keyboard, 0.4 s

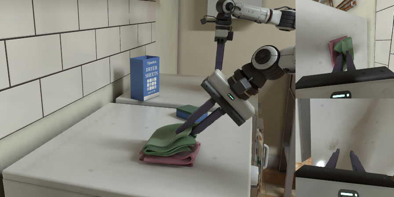R 307 243 1373, -5 100 2, 31 0 95, 44. L 88 293 738, -68 71 20, -68 -71 20, 12. Camera 358, 0 27 96, 100 0 0

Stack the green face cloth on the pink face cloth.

L> d2 f10 z24
